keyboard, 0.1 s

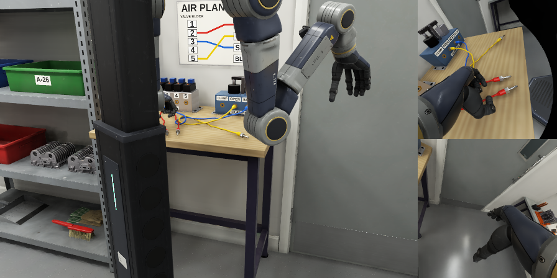R 378 205 932, 0 100 0, 75 0 67, 96, tips 15 -12 123, 21 106 124, 4 106 125, -13 107 122, -28 104 102. L -189 385 1323, 7 95 -30, -97 0 -22, 14, tips 17 -26 106, 17 -68 108, 6 -44 74, -10 -40 66, -22 -39 60. Base. Camera 1276, 0 34 94, 100 1 0

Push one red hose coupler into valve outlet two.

L> x1
